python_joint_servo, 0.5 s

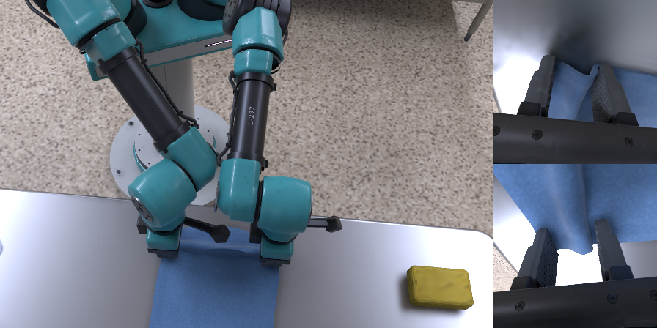R joints -9 50 81 -24 55 -41, 732 -190 916, 0 0 -100, 91 -42 0, 41. L joints -22 74 38 -19 76 -87, 815 -13 916, 0 0 -100, 91 -42 0, 39. Camera 1102 -242 1795, -46 24 -85, 37 93 7
right.servo_j([-0.161, 0.868, 1.411, -0.420, 0.961, -0.712])
right.gripper.move(0.041)
left.servo_j([-0.375, 1.286, 0.668, -0.332, 1.332, -1.527])
left.gripper.move(0.039)

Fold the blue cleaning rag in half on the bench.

right.servo_j([-0.162, 0.870, 1.417, -0.431, 0.960, -0.703])
right.gripper.move(0.038)
left.servo_j([-0.374, 1.282, 0.685, -0.333, 1.320, -1.524])
left.gripper.move(0.036)
